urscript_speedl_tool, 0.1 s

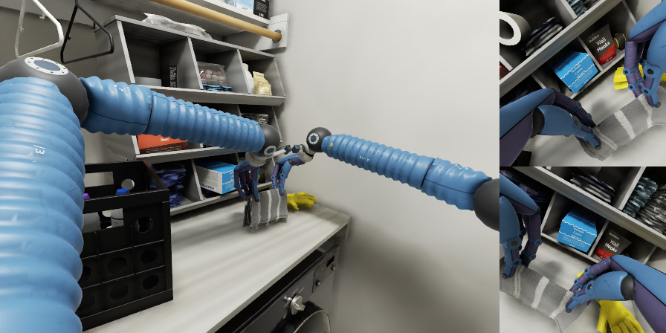R 122 308 889, -24 96 -17, -59 0 81, 7, tips 15 22 145, 24 42 142, 5 45 140, -11 43 138. L 22 305 810, 14 99 10, 65 -1 -76, 7, tips 14 -17 145, 22 -39 141, 8 -40 141, -11 -42 138. Camera 432, 1 24 97, 100 -5 0

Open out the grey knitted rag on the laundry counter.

speedl(in_tool([0.016, 0.044, -0.039, 0.00, 0.00, 0.00]), a=5) # right
rq_move(255) # right
set_thumb([0.000, 0.000, 0.000]) # right
set_index([0.000, 0.000, 0.000]) # right
set_middle([0.000, 0.000, 0.000]) # right
set_ring([0.000, 0.000, 0.000]) # right
speedl(in_tool([0.013, -0.050, -0.046, 0.00, 0.00, 0.00]), a=5) # left
rq_move(255) # left
set_thumb([0.000, 0.000, 0.000]) # left
set_index([0.000, 0.000, 0.000]) # left
set_middle([0.000, 0.000, 0.000]) # left
set_ring([0.000, 0.000, 0.000]) # left
